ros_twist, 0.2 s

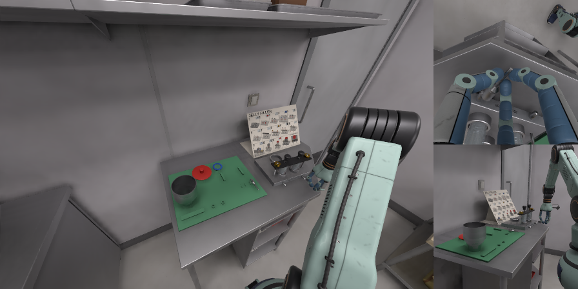R 206 -505 46, 2 0 -100, 19 98 1, 8, tips 0 -12 147, 10 8 147, -11 6 147. Base. Camera 48 166 665, 70 -39 -60, -49 -87 0

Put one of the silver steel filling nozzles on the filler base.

twist: {linear: {x: -0.003, y: -0.022, z: -0.036}, angular: {x: 0.00, y: 0.00, z: 0.00}}
gripper: {position: 0.000}
thumb: {thumb_x: 0.000, thumb_y: 0.000, thumb_z: 0.000}
index: {index_x: 0.000, index_y: 0.000, index_z: 0.000}
middle: {middle_x: 0.000, middle_y: 0.000, middle_z: 0.000}
cmd_vel: {linear: {x: 0.000, y: 0.000}, angular: {z: 0.00}}
